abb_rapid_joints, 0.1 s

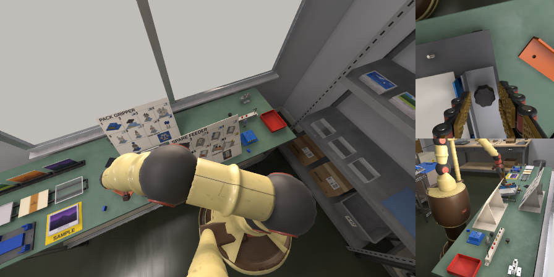R joints -71 8 59 73 -17 34 78, 271 544 115, 20 6 -98, -12 99 4, 38. Torso joints 255. Base. Camera 38 190 947, 47 -7 -88, -13 -99 1
MoveAbsJ [-70.5,8.1,58.7,72.8,-17.2,34.0,77.5], vmax, fine, tool0;
g_MoveTo 38.2;
Set_torso [255.0];
Set_base [0.0,0.0,0.0];

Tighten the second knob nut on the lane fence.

MoveAbsJ [-70.6,9.6,56.1,74.7,-17.7,33.6,50.5], vmax, fine, tool0;
Set_base [0.1,-0.1,0.0];
